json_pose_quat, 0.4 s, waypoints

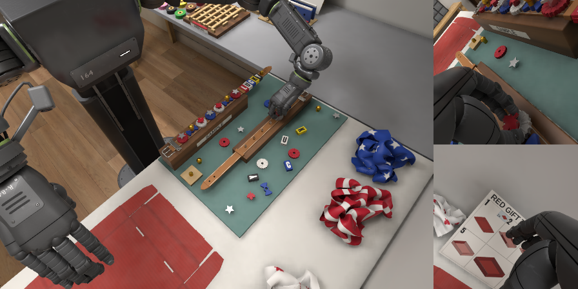R 571 -220 401, 0 0 -100, 100 0 0, 81, tips 13 -10 103, 18 89 104, 3 89 105, -11 90 102, -24 88 86. L 454 341 61, 0 0 -100, 21 98 0, 15, tips 13 -24 104, 20 -50 105, 5 -54 105, -8 -36 47, -19 -35 43. Base. Camera 772 -135 723, -46 31 -83, 67 74 -9
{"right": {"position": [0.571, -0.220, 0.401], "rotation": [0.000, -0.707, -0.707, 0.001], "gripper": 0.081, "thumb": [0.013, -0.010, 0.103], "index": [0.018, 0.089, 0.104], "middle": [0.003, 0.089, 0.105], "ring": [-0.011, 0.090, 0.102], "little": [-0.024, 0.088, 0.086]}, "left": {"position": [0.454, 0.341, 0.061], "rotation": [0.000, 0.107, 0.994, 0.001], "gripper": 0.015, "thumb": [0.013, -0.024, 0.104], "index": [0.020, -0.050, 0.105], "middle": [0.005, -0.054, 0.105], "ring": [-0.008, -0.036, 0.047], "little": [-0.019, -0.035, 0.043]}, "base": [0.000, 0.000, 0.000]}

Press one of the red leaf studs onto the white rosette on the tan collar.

{"right": {"position": [0.572, -0.220, 0.401]}, "left": {"position": [0.454, 0.341, 0.066], "gripper": 0.003, "thumb": [0.012, -0.028, 0.103], "index": [0.019, -0.049, 0.105], "middle": [0.006, -0.050, 0.104], "ring": [-0.008, -0.035, 0.050], "little": [-0.018, -0.034, 0.045]}}
